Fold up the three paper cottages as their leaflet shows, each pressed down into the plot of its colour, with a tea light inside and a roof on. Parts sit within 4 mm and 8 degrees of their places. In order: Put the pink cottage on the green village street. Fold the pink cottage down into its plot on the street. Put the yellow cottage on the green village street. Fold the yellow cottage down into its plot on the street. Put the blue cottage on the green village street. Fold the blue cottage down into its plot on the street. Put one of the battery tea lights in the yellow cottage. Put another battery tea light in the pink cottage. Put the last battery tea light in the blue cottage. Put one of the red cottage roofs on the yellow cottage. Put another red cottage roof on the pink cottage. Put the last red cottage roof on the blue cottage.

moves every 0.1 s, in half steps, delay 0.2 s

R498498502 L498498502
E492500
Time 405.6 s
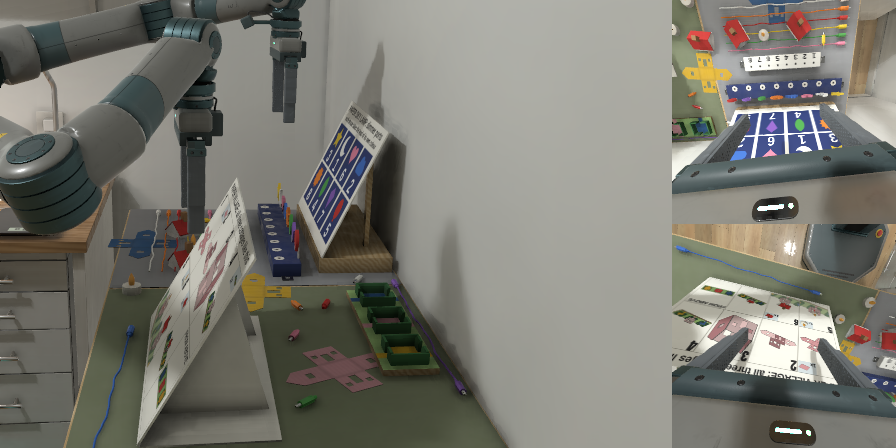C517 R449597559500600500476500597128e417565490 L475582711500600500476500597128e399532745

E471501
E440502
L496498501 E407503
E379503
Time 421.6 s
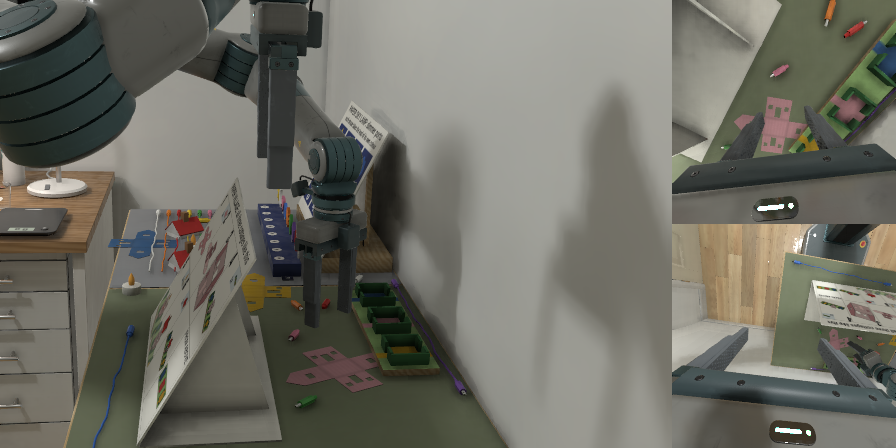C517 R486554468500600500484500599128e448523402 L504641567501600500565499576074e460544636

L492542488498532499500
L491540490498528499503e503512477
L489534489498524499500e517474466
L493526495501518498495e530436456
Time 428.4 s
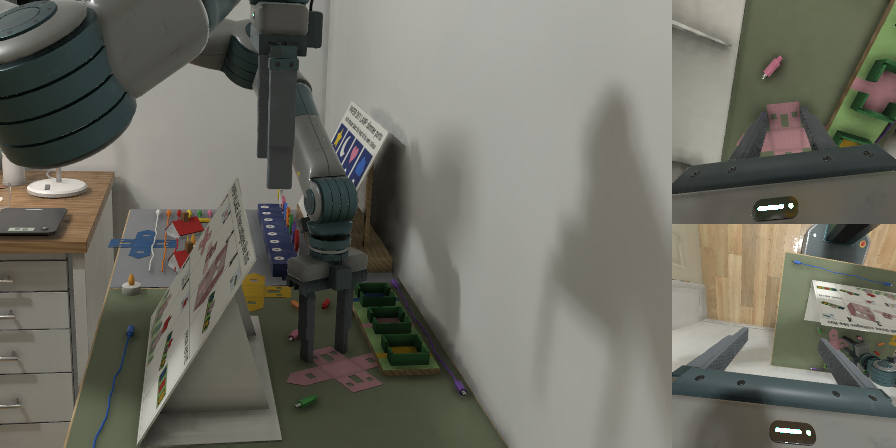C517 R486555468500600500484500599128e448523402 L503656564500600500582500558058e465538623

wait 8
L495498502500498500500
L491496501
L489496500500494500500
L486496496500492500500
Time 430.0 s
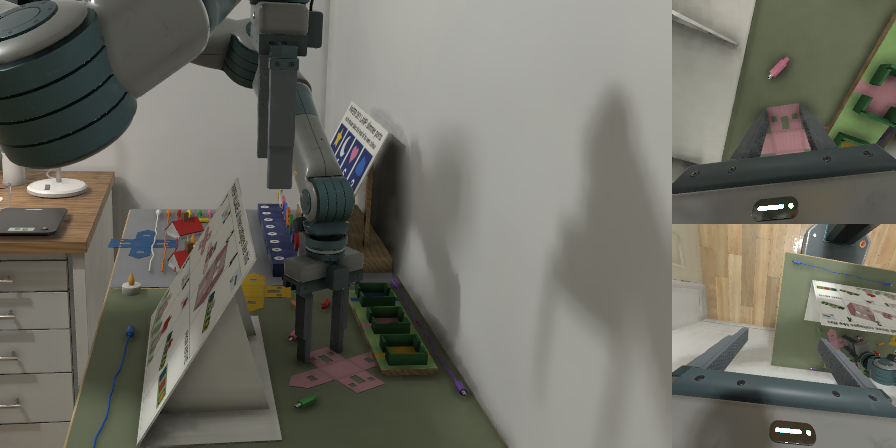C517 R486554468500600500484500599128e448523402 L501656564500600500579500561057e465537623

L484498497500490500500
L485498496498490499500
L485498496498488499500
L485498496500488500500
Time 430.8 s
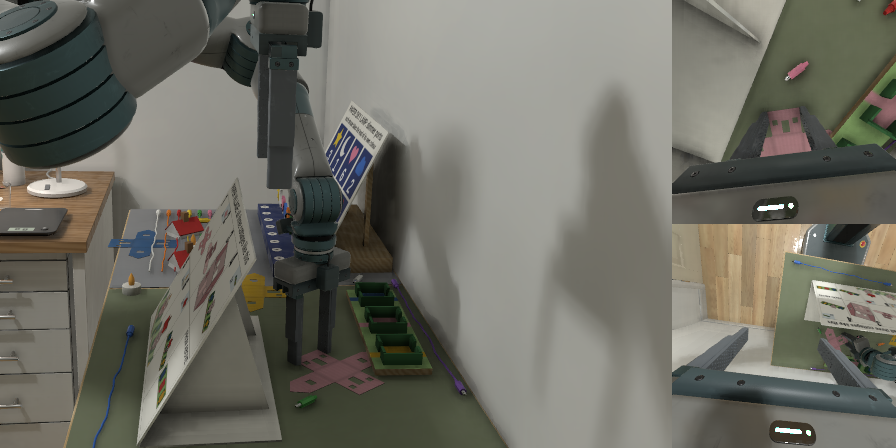C517 R486554468500600500484500599128e448523402 L497656562500600500571500570057e465537623

L483500499500484500500
L482500497500482500500
L482498497499482502500
L484498497499484502500
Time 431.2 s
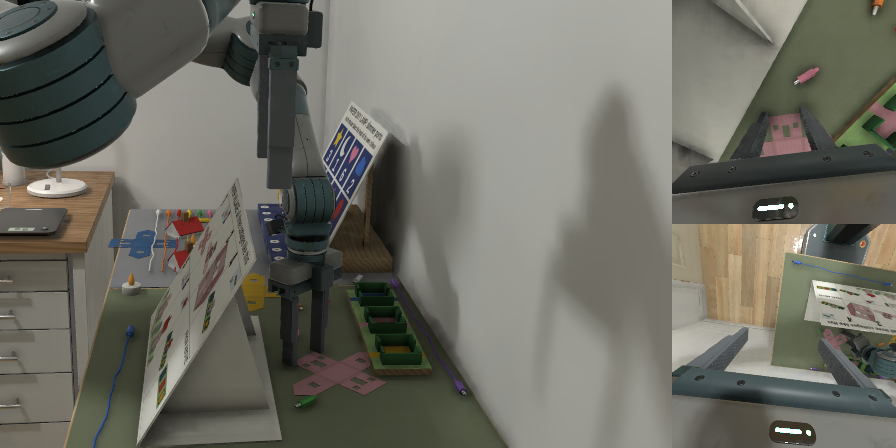C517 R486554468500600500484500599128e448523402 L494656561501600500564499577057e465537624

L487498499500488500500
L489498500500490500500
L492498499
hold
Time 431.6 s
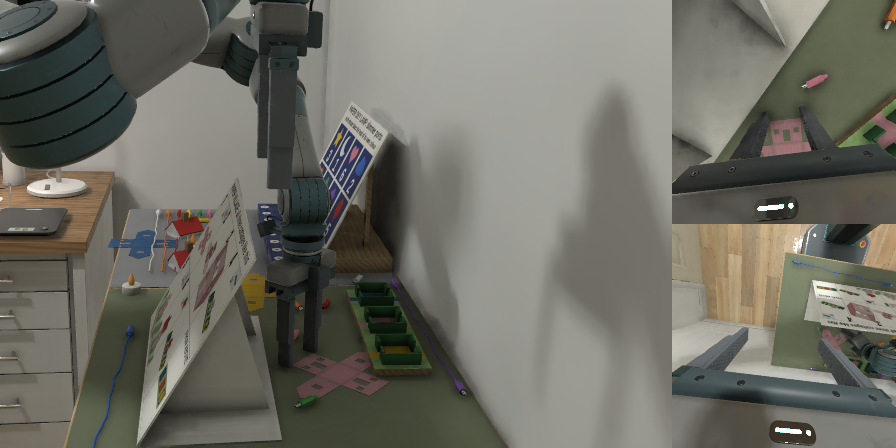C517 R486554468500600500484500599128e448523402 L492656561500600500556500583057e465537624

L497498501500498500497
L497498501
L497498501500500500497
hold
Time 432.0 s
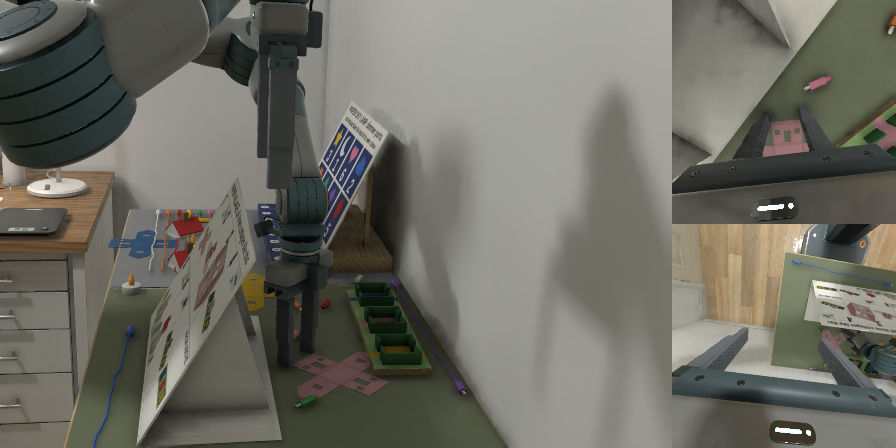C517 R486554468500600500484500599128e448523402 L491656561500600500554500584053e465537624

L497498501500500500497
hold
hold
L500496500500502500508
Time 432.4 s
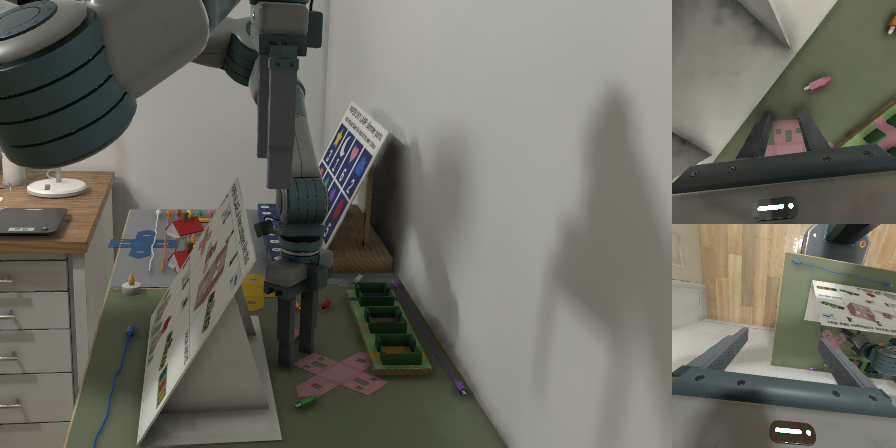C517 R486554468500600500484500599128e448523402 L491656560500600500554500584047e465537624

L503492499498502499523
L506488496499504497500
L511486494499506497500
L517488490500508500500
L523492486500508500500
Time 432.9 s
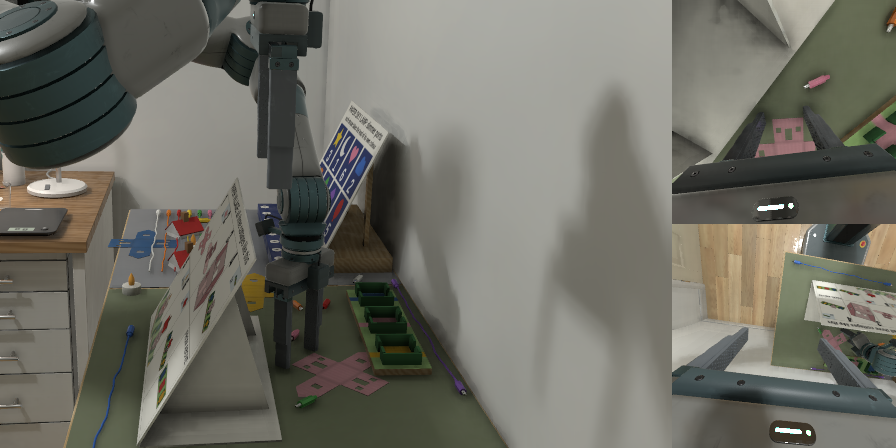C517 R486554468500600500484500599128e448523402 L492655560500600500555500583070e465537624

L528496481500508500500
L528498481500508500500
L524498484500508500500
L520500489500508500500
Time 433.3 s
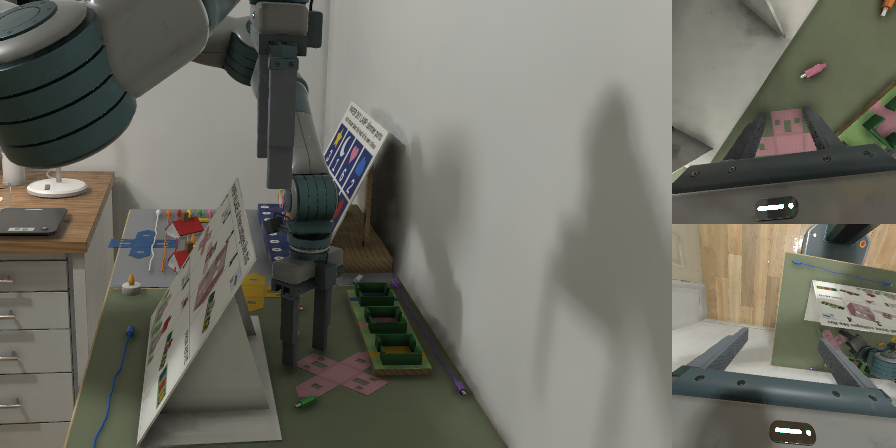C517 R486554468500600500484500599128e448523402 L496654558500600500559500581070e466537621

L515502496
L509504499
L503504499
hold
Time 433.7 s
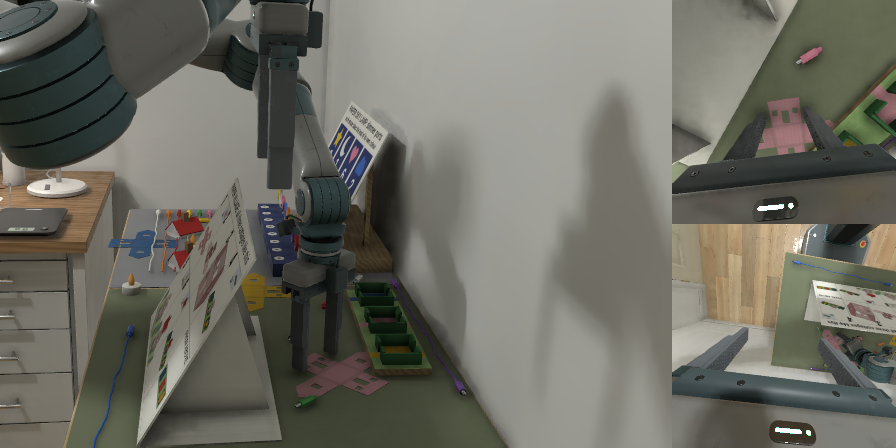C517 R486555468500600500484500599128e448523402 L500654556500600500562500578070e466538617

hold
hold
L497500501501500498497
L497504503500500500496
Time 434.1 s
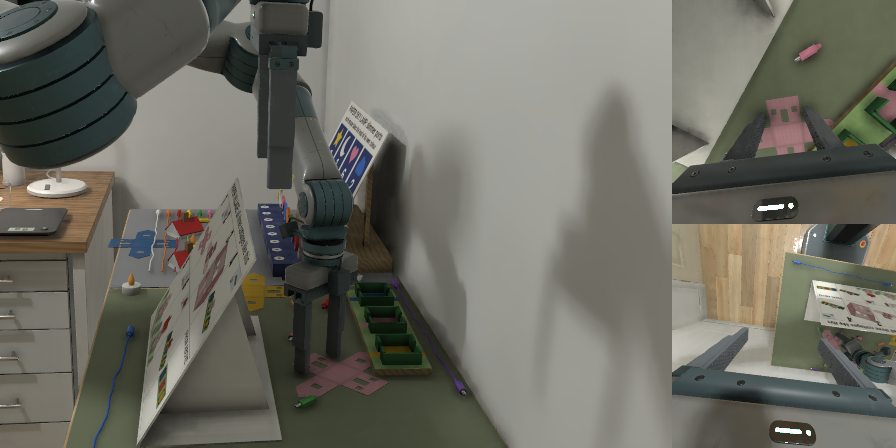C517 R486554468500600500484500599128e448523402 L500655555500600500562500578070e466539617

L498506504500500500497
L498506504
hold
hold
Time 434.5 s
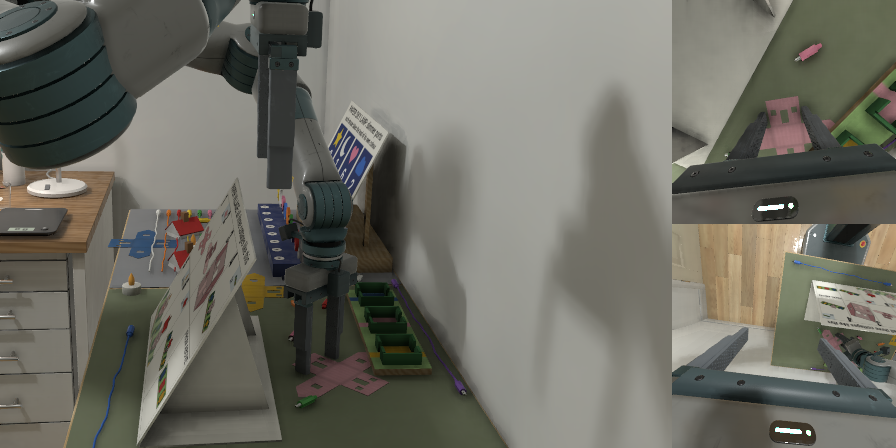C517 R486554468500600500484500599128e448523402 L500656556500600500562500578064e466539617

hold
L497500501498500499497
hold
L497500501500500500497
hold
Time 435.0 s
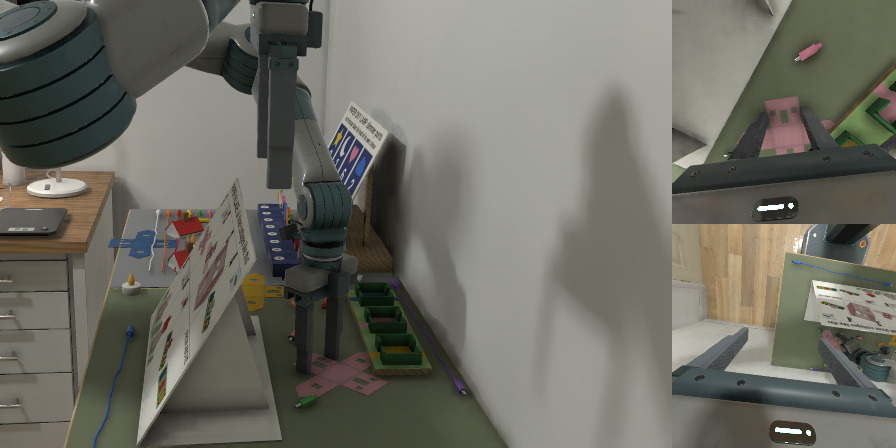C517 R486554468500600500484500599128e448523402 L501656556500600500562500578061e466539617

L497500501500500500497
hold
L497500501500500500497
hold
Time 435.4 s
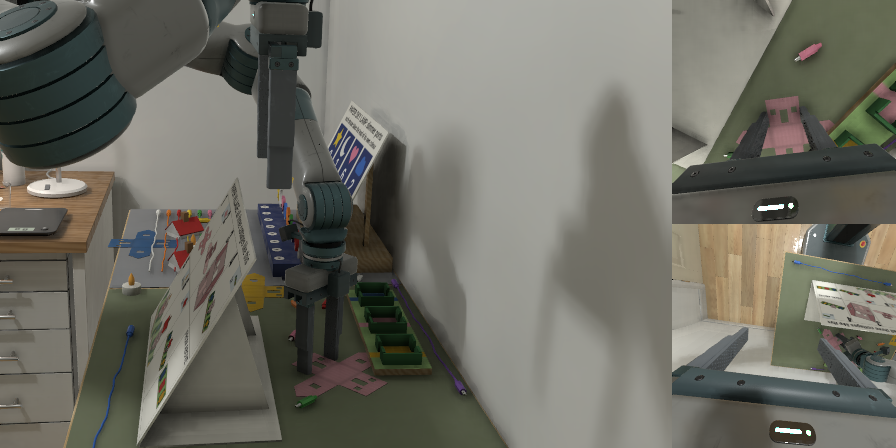C517 R486554468500600500484500599128e448523402 L501656556500600500562500578057e466540617

hold
L497500501500500500497
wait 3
L497498503
L495498502
L493498501
L491498501
L489498500
L488498502
L487498501
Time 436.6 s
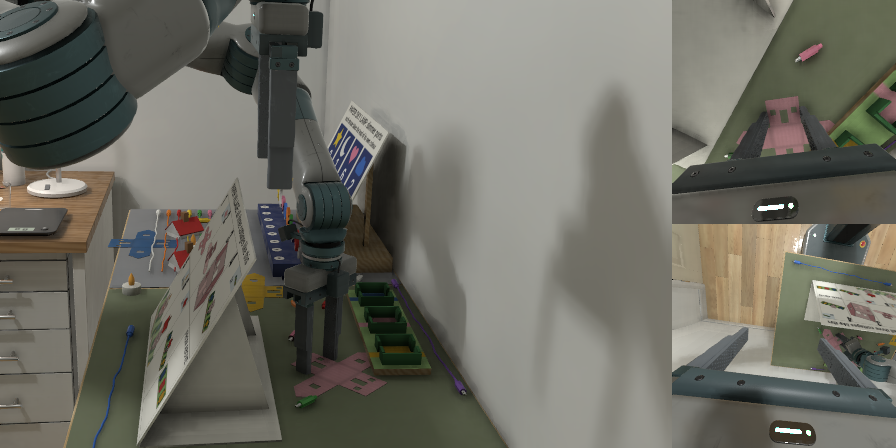C517 R486555468500600500484500599128e448523402 L500656555500600500563500578057e466539617

L486498503
L487498501
L488498502
L488498502
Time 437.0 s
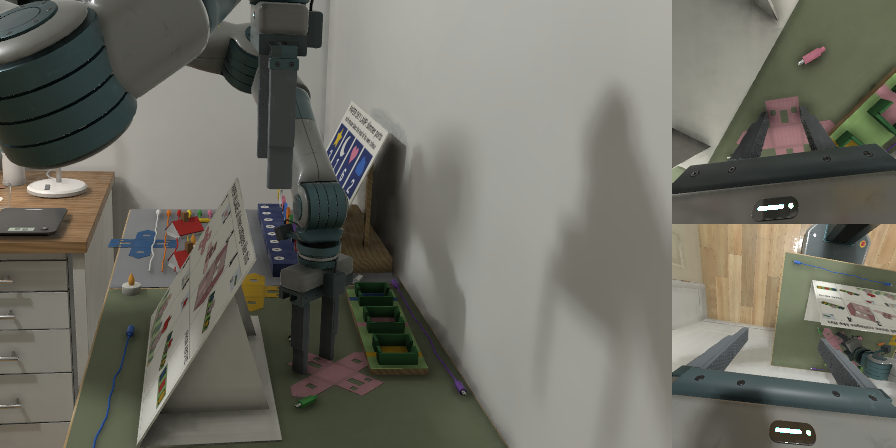C517 R486554468500600500484500599128e448523402 L498656555500600500562500578057e466539617

hold
L493498501
hold
hold
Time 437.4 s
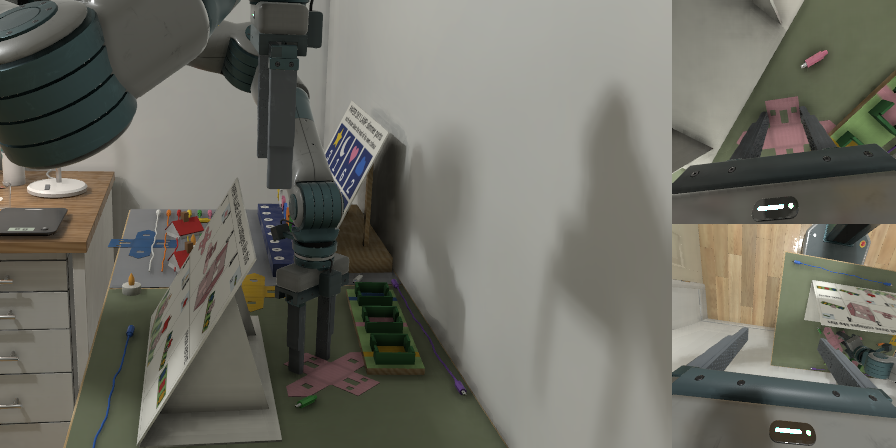C517 R486554468500600500484500599128e448523402 L497656556500600500562500578057e466539618

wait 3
R505504509502500501494
R513512516504500500481e508498508
R528522532506500501500e513490510
R541530542509502499481e518482514
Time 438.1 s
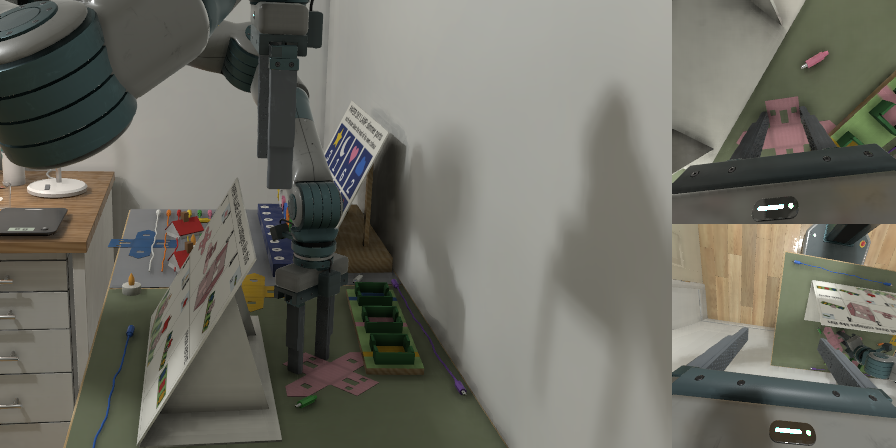C517 R486555468500600500484499599122e448523402 L497656555500600500562500578057e466539618

R553542553511502500500e524480519
R564552560514502502481
R572556566515502500500
R576560567517502501481
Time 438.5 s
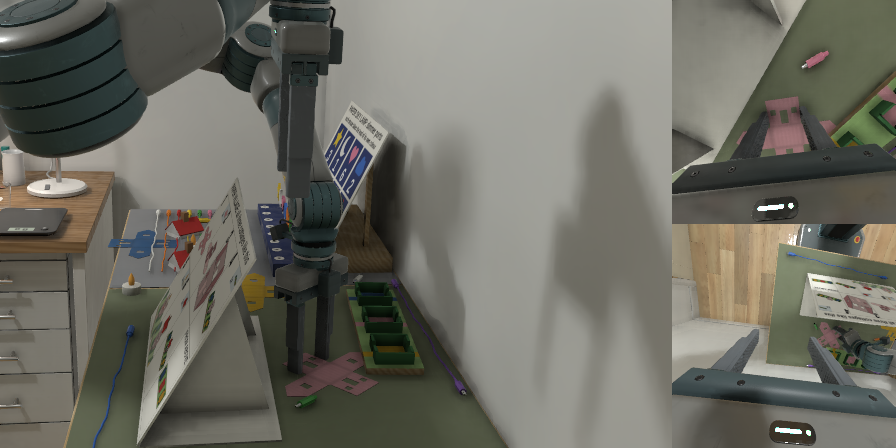C517 R492560474499600505485495599090e451521404 L497656555500600500562500578057e466539618

R575562569517502501500
R575562569517502501481e540536548
R575560569518502499500
R575558569516502498481
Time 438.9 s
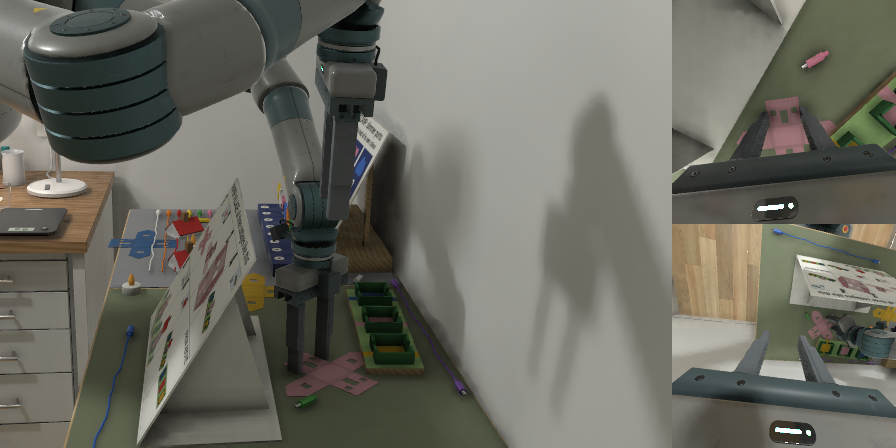C517 R504569485497599514486486598052e457525410 L497656555500600500562500578057e466539618

R576560567516502498500
R575560569517502501486
R568562570517502501500
R557566575517502501500
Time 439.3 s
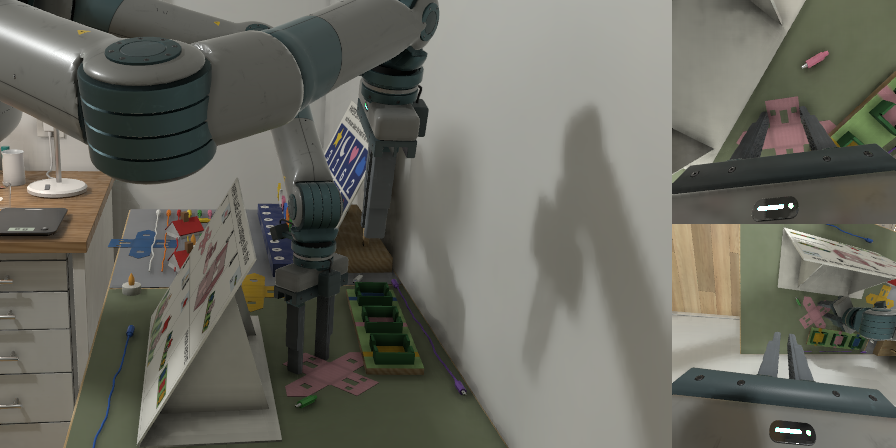C517 R517579495496597523487477596014e463530418 L497656555500600500562500578057e466539618

R540570578516502498500
R526574581516502498500
R516576585515504500500
R508578588515504500500
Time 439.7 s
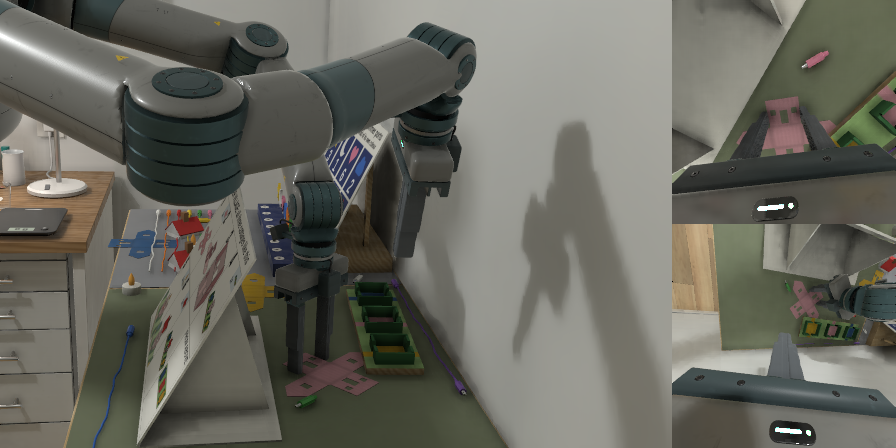C517 R527590507495595532488468594000e469537428 L497656555500600500562500578057e466539618

R506580592515504500500
R504582591513502499500
R504582591515502500500
R504582591515502500500
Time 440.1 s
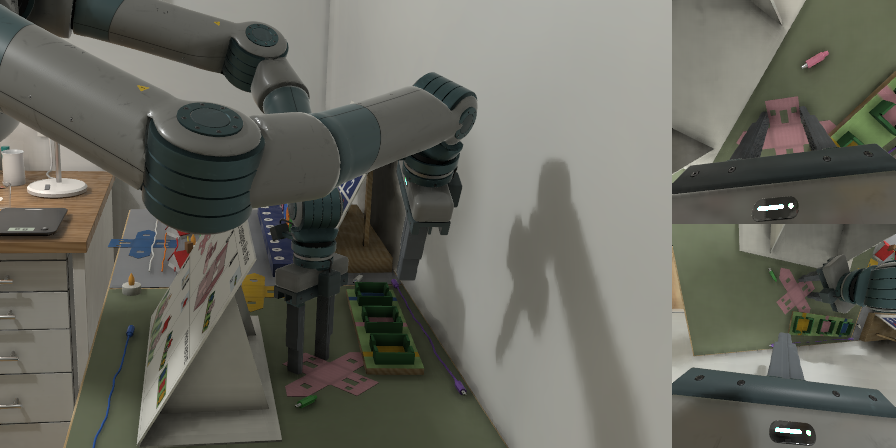C517 R530603521495592540490460591000e471546436 L497656555500600500562500578057e466539618

R505580589515504500500
R506576587513504499500
R507568579513504499500
R505560570511502500500
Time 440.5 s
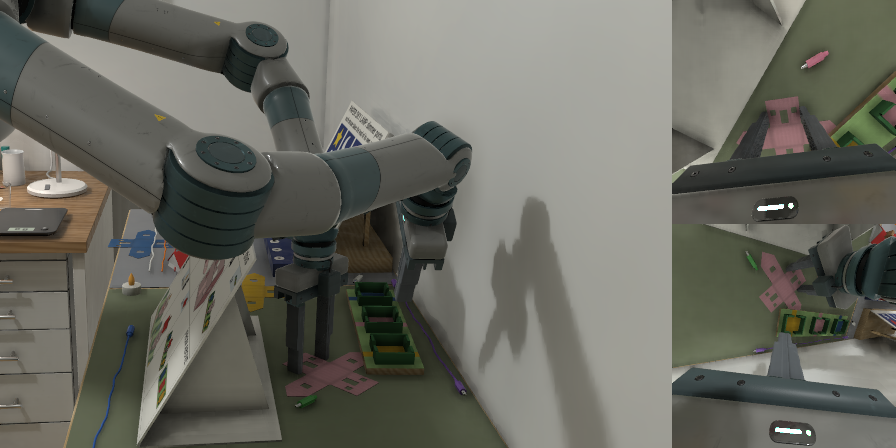C517 R531617536495588547491453588000e472556446 L497656555500600500563500578057e466539618

R503546554509502499500
R502532542507502499500
R500518526
R499508513
